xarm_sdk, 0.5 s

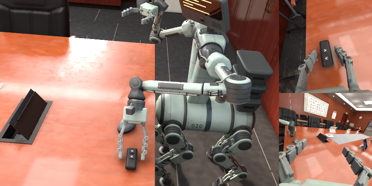R 457 -15 1020, 60 80 -7, 80 -60 1, 116. L 400 663 786, 0 68 -73, 100 0 0, 64. Camera 393 1394 1543, 0 -83 -56, -100 -4 7
right.set_servo_cartesian([457.3, -15.2, 1020.5, 171.7, -85.9, 61.3])
right.set_gripper_position(850)
left.set_servo_cartesian([400.2, 663.2, 785.9, 179.8, -43.2, 90.1])
left.set_gripper_position(467)

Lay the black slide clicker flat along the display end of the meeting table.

right.set_servo_cartesian([457.1, -15.1, 1020.5, 171.7, -85.9, 61.3])
left.set_servo_cartesian([399.5, 637.2, 845.4, 179.8, -43.2, 90.1])
left.set_gripper_position(760)
